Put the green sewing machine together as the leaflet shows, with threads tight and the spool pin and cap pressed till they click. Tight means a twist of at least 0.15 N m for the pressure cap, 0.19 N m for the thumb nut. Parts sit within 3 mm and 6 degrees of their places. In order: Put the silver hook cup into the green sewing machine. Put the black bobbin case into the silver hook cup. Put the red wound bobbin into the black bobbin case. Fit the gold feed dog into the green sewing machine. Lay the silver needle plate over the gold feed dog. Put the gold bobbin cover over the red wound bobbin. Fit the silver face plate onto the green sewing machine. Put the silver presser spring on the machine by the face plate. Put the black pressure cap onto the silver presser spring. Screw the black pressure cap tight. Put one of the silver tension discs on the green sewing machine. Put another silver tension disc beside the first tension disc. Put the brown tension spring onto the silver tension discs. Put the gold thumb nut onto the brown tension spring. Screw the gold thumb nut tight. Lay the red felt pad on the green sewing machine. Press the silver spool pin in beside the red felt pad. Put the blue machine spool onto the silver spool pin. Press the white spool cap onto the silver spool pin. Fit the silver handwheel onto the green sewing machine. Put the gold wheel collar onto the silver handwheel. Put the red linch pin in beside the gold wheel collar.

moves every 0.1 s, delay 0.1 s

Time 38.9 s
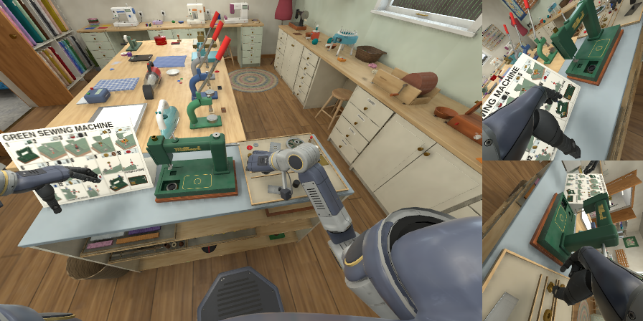C549 R520628348507589545401500517018t515523625i515570626m506544574r490540566l479539559e577627273 L374613313500600500455500411096t515512623i521394624m504394625r487393622l472396602e383599229 E489550

R543501522500498500500
R543501522500498500500
R542503523500498500500e518487506
R539507525500498499500
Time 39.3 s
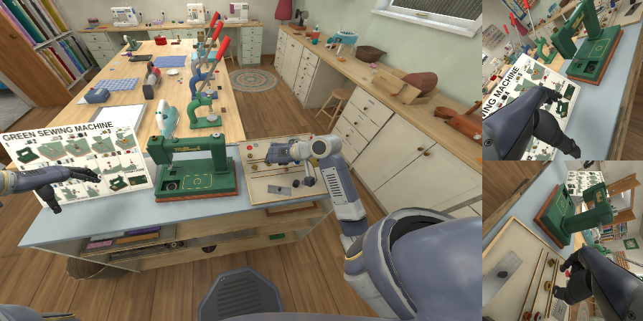C549 R540630359505589545401500513018t515523625i515570626m506544574r490540566l479539559e586622275 L374613312500600500455500411096t515512623i521394624m504394625r487393622l472396602e383599229 E489550

R535514527
R529520528
R523522526
R518521520
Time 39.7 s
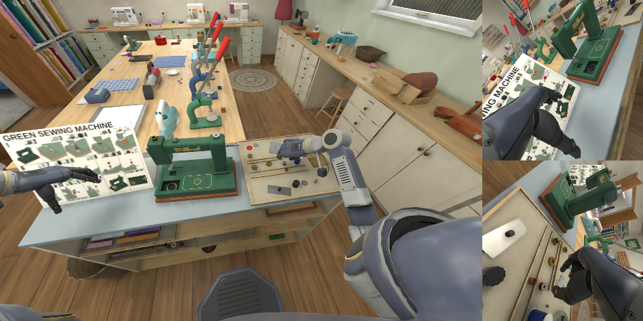C549 R553638372506589545401500512018t515523625i515570626m506544574r490540566l479539559e589618279 L374613312500600500455500411096t515512623i521394624m504394625r487393622l472396602e383599228 E489550

R511519511501500500500
R503518504
R499513500
R499506499
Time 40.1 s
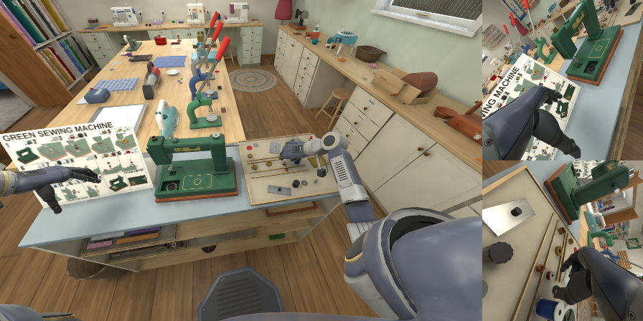C549 R556645375505589545401500512018t515523625i515570626m506544574r490540566l479539559e588619280 L374613312500600500455500411096t515512623i521394624m504394625r487393622l472396602e383599228 E489550

hold
hold
R501500499
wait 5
R500499499
R499499499
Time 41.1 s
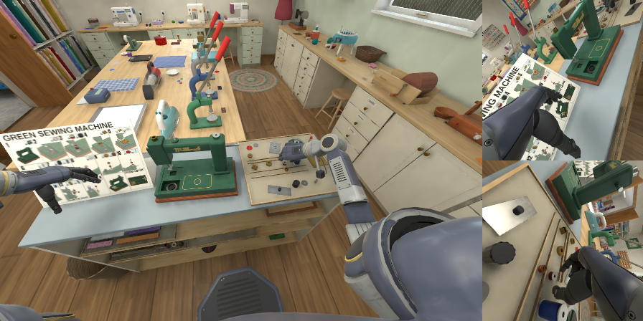C549 R556646375506589545401500512018t515523625i515570626m506544574r490540566l479539559e588619279 L374613312500600500455500411096t515512623i521394624m504394625r487393622l472396602e383599228 E489550

hold
R500500499
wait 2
R499504498
R497508498
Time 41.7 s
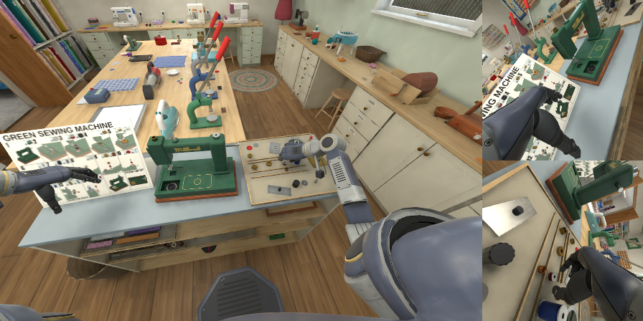C549 R555646375506589545401500512018t515523625i515570626m506544574r490540566l479539559e587620279 L374613312500600500455500411096t515512623i521394624m504394625r487393622l472396602e383599228 E489550

R498508498
R499506498
R500505498
R500503499
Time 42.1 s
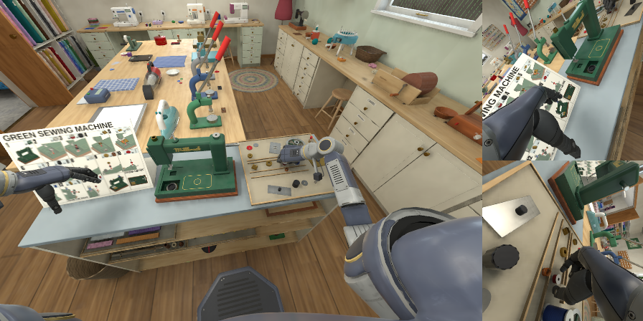C549 R554650374506589545401500512018t515523625i515570626m506544574r490540566l479539559e586621278 L374613312500600500455500411096t515512623i521394624m504394625r487393622l472396602e383599228 E489550

hold
R500500499
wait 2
Rt500506500i500495500
Rt500507500i500494500
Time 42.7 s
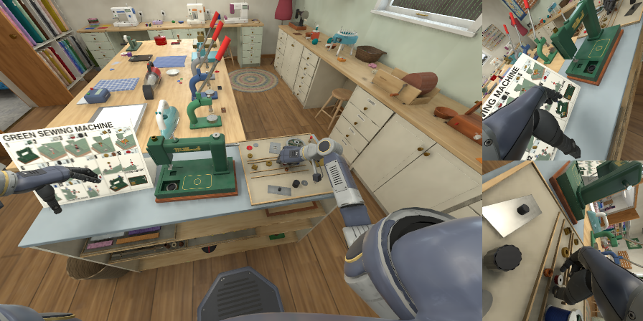C549 R554650374506589545401500512018t515523625i515570626m506544574r490540566l479539559e586621278 L374613312500600500455500411096t515512623i521394624m504394625r487393622l472396602e383599228 E489550

Rt500507500i500494500
Rt500506500i500494500
Rt500506500i500494500
Rt500506500i500493500
